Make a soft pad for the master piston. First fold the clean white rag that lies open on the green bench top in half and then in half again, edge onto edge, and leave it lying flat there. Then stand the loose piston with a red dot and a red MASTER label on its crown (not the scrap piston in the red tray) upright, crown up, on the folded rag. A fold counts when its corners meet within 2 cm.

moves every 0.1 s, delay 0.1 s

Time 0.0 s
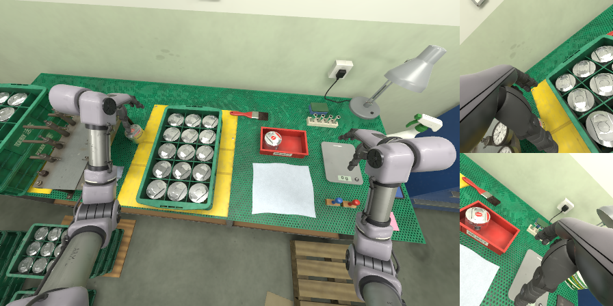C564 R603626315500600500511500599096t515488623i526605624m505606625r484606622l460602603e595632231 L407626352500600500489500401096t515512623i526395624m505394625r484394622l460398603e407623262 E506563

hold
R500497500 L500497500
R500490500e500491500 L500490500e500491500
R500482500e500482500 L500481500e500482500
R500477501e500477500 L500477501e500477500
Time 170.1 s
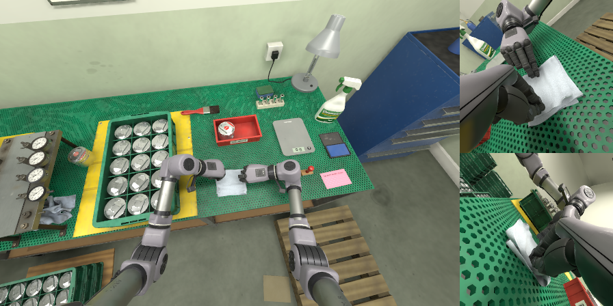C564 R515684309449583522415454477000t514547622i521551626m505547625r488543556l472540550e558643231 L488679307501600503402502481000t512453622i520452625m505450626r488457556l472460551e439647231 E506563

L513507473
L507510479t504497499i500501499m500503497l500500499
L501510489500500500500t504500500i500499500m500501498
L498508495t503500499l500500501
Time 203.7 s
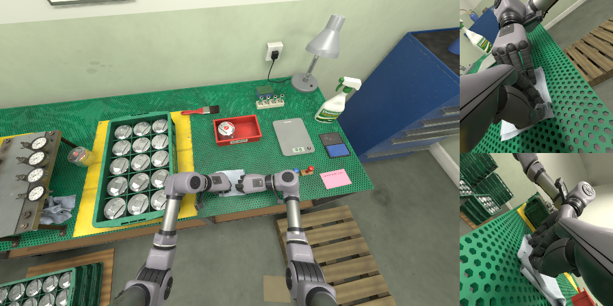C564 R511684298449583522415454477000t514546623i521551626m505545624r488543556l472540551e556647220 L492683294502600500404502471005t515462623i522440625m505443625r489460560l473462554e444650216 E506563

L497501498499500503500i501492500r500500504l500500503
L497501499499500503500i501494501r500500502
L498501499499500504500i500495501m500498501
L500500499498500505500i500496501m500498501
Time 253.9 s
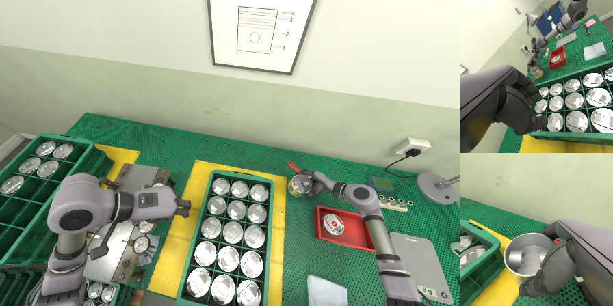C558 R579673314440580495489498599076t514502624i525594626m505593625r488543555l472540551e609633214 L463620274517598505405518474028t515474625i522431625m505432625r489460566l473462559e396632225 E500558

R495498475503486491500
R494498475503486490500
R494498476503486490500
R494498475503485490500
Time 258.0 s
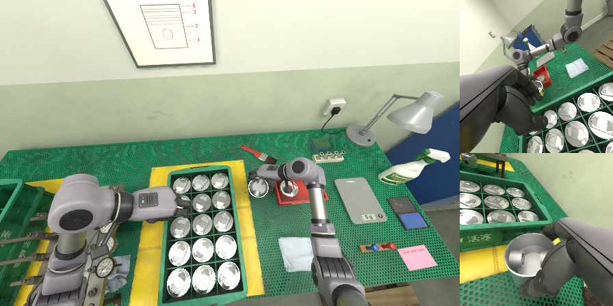C558 R532672315485597479417500556076t514502624i525594626m505593625r488543555l472540551e572642238 L463620274517598505405517474028t515474625i522431625m505432625r489460566l473462559e396632225 E500558

R483499508500497500500 B496498483
R485499507501497500500 B496498485
R486499506500497500500 B497498487
R489498505 B497498489
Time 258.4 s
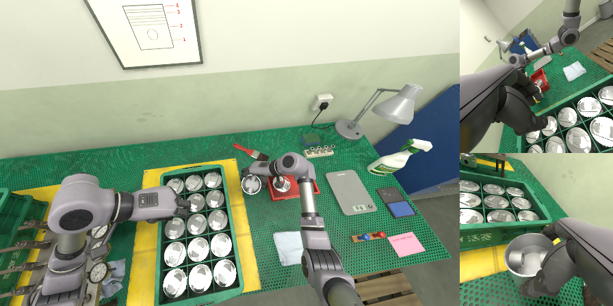C558 R525672319486597478415500552076t514502624i525594626m505593625r488543555l472540551e566641243 L463620274517598505405517474028t515474625i522431625m505432625r489460566l473462559e396632225 E500558

R491499504500499500500 B498499491
R493498503501499500500t505543493 B498499493
R495499502 B499500496
R498499502500499500500 B499500498
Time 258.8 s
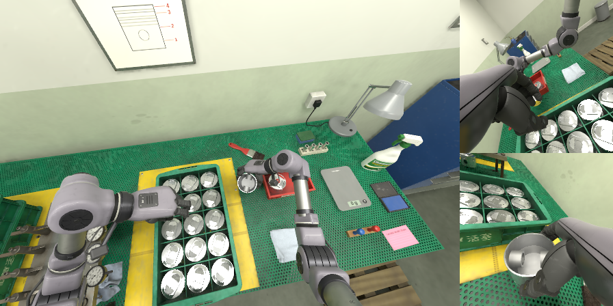C558 R521672320487597478414500550076t514502624i525594626m505593625r488543555l472540551e563640245 L463620274517598505405517474028t515474625i522431625m505432625r489460566l473462559e396632225 E500558

hold
hold
hold
R501500497503500499500
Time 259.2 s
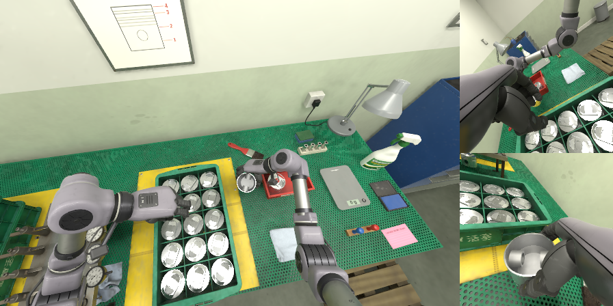C558 R521672321487597478413500549076t514502624i525594626m505593625r488543555l472540551e562640246 L463620274517598505405517474028t515474625i522431625m505432625r489460566l473462559e396632225 E500558

R501501492507499497500
R502502486510499495500
R503502483513498494500
R503503481515498493500
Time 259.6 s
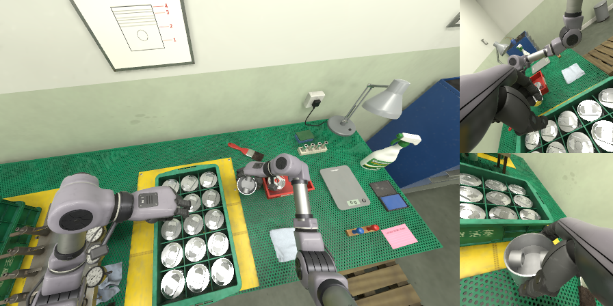C558 R521673318491599486413499549076t514502624i525594626m505593625r488543555l472540551e562643240 L463620274517598505405518474028t515474625i522431625m505432625r489460566l473462559e396632225 E500558

R503504479516498492500
R503504479516498492500
R504504479516498492500
R504505479517498492500
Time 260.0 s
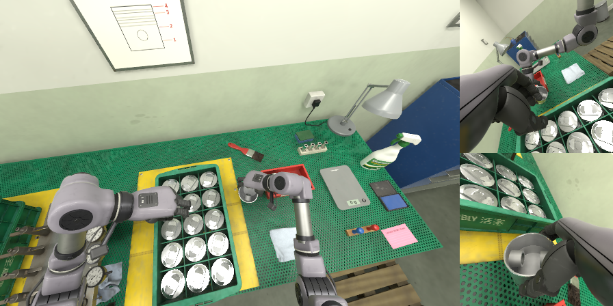C558 R523675310502600508411498546076t515502624i525594626m505593625r488543555l472540551e561649224 L463620274517598505405518474028t515474625i522431625m505432625r489460566l473462559e396632225 E500558

R504505479517498492500
R504505479516498492500
R504505479516498492500
R503505479516498492500
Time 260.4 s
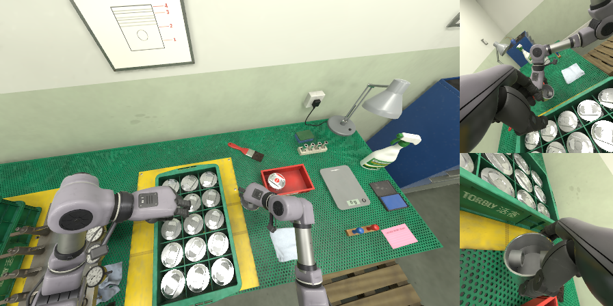C558 R525677303513594532410497543076t515502624i525594626m505593625r488543555l472540551e559652205 L463620274517598505405518474028t515474625i522431625m505432625r489460566l473462559e396632225 E500558

R503506479516498492500
R504506479517498492500
R504506479517498492500
R504506479517498492500
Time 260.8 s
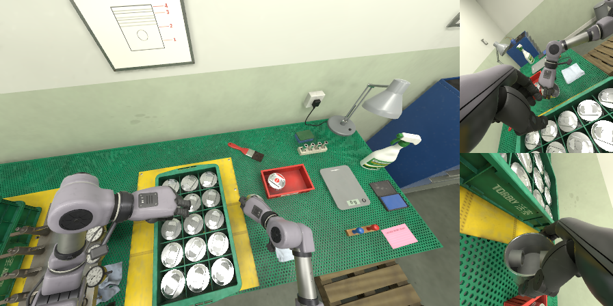C558 R527679295522582554408498540076t515502624i525594626m505593625r488543555l472540551e556650185 L463620274517598505405518474028t515474625i522431625m505432625r489460566l473462559e396632225 E500558

R504508480516498492500
R503518484513499493500
R502527490509499495500
R501525496
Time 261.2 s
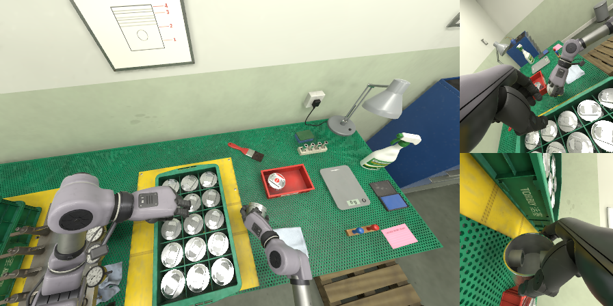C558 R529683287528565570407499537076t516502624i525594626m505593625r488543555l472540551e552645168 L463620274517598505405518474028t515474625i522431625m505432625r489460566l473462559e396632225 E500558

R501515499t502543493i499480500
R501506500
R500503500
hold
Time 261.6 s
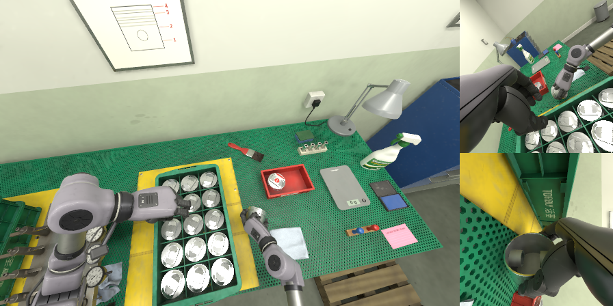C558 R530690286529562573407500537076t516502624i525594625m505593625r488543555l472540551e550644167 L463620274517598505405518474028t515474625i522431625m505432625r489460566l473462559e396632225 E500558

hold
hold
R500501500
R500502500
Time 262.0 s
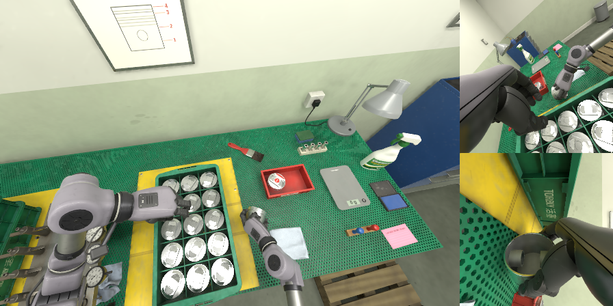C558 R529691286529562573407500537076t515502624i525594625m505593625r488543555l472540551e550644167 L463620274517598505405517474028t515474625i522431625m505432625r489460566l473462559e396632225 E500558

R500502500
Rt501542493i499480500
Ri499480501
hold
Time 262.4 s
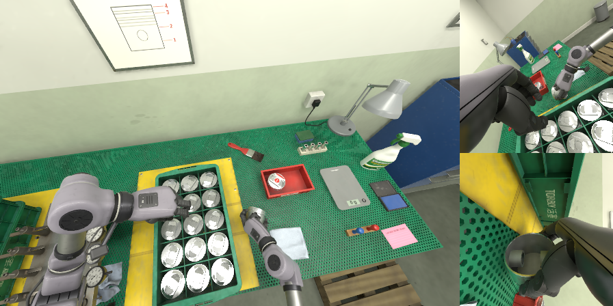C558 R529691286529562573407500537076t514502624i525594625m505593625r488543555l472540551e550644167 L463620274517598505405517474028t515474625i522431625m505432625r489460566l473462559e396632225 E500558

hold
R500500500
R500501500
Rt504542493i499480500
hold
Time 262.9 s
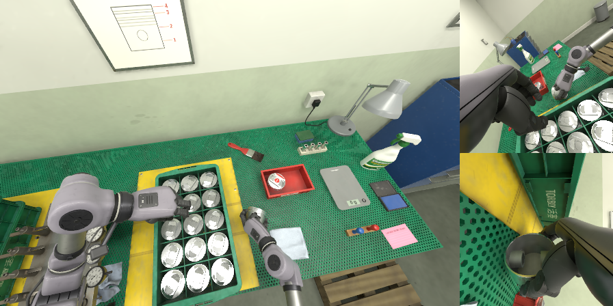C558 R529692286529562573407500537076t513502624i525594626m505593625r488543555l472540551e550644167 L463620274517598505405517474028t515474625i522431625m505432625r489460566l473462559e396632225 E500558

hold
R500501500t503522500i500490501m500489500
Rt500500501i500500501m500500501
Rt500499500i500501500m500501500
R501501500i500501500
Rt500501500m500501500
Rt501500500i500501500m500501500
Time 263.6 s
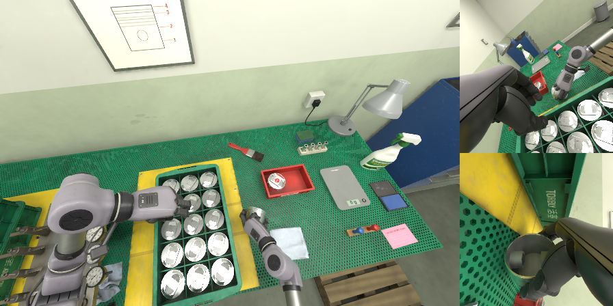C558 R529692286529562573407500537081t512499624i525596626m505595625r488543555l472540551e550644167 L463620274517598505405517474028t515474625i522431625m505432625r489460566l473462559e396632225 E500558

Rt500496500i500504500m500504500r500500501
Rt502490499i500505500m500509499r500498505l500499504
Rt502488498i501510498m500510499r500499506l501497505
Rt502491499i501506499m500507500r500500506l501498506
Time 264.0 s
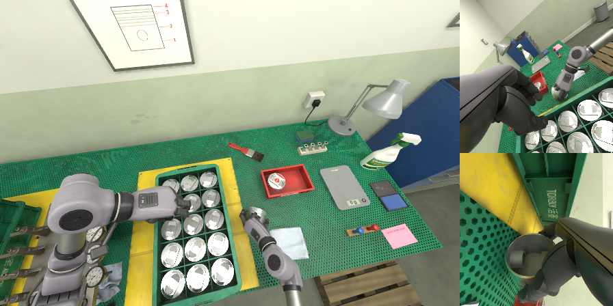C558 R530692286529562573407500537093t513493624i525601625m505602625r488541558l472539552e550645167 L463620274517598505405518474028t515474625i522431625m505432625r489460566l473462559e396632225 E500558

Rt501496499r500499506l500499505
Rt501500500l500500504
Rr500500502
Rr500500502
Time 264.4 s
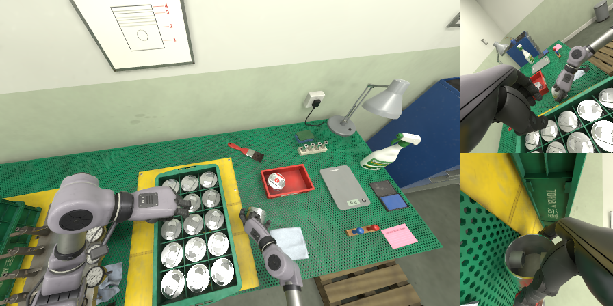C558 R530692286529562573407500537096t515488623i526606624m505607625r489540565l473538559e550645167 L463620274517598505405518474028t515474625i522431625m505432625r489460566l473462559e396632225 E500558

hold
hold
hold
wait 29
R500498499497500501500
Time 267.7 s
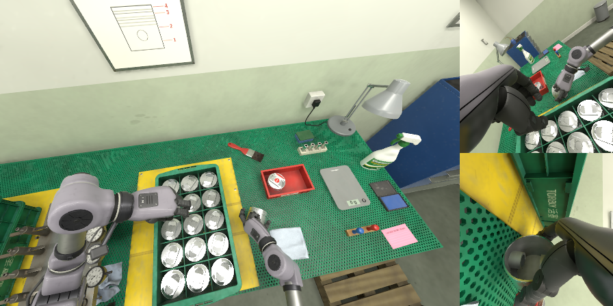C558 R530692286529562573407500537096t515488623i526606624m505607625r489540566l473538559e550645167 L463620274517598505405518474028t515474625i522431625m505432625r489460566l473462559e396632225 E500558

R500496499492500503500
R501494500487500505500
R501493501484500507500
R501492501482500507500
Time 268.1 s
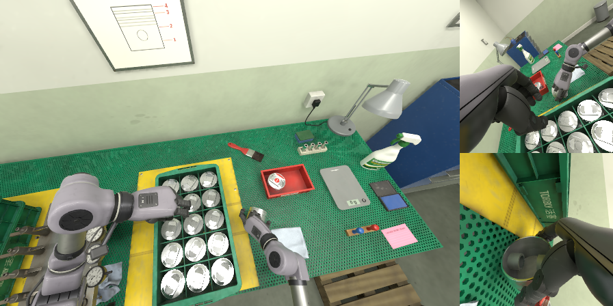C558 R529691286526572564407500537096t515488623i526606624m505607625r489540566l473538559e554646169 L463620274517598505405518474028t515474625i522431625m505432625r489460566l473462559e396632225 E500558

R502492502481499507500
R503494503481499508500
R503495505481500508500
R503496505481500507500
